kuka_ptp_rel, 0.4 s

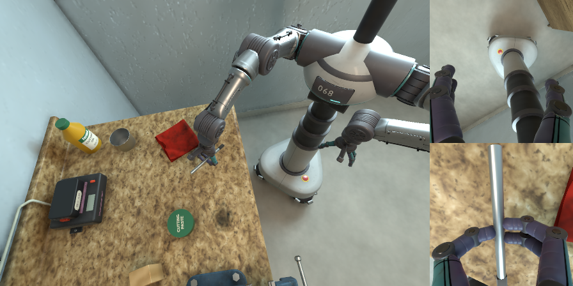R joints 123 1 -1 55 -6 -55 97, 490 -207 967, 23 -9 -97, -9 -99 7, 5, tips 0 -10 84, 8 7 85, -8 6 84. L joints 122 38 60 137 101 66 0, 224 110 921, 0 0 -100, 0 -100 0, 83, tips 0 50 96, 8 -49 97, -8 -49 97. Torso joints 302. Camera 634 33 1569, -31 -37 -88, -60 79 -12

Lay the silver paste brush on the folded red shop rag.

R: PTP_REL {A1 1.08, A2 2.71, A3 -6.22, A4 0.60, A5 2.02, A6 0.25, A7 10.30}
R: GRIP(0.0)
